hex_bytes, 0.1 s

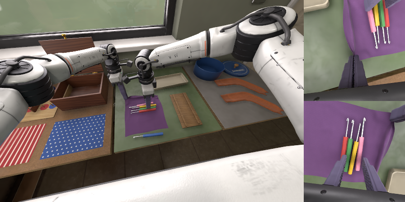R -25 460 346, 1 100 0, -21 0 98, 41. L -161 471 401, 14 97 -19, 15 -21 -97, 2. Base. Head -10 52. Camera 495, 0 79 62, 100 0 0

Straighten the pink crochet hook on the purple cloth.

7BA8237FD800800800B77800800800800800800FFF800800800800800
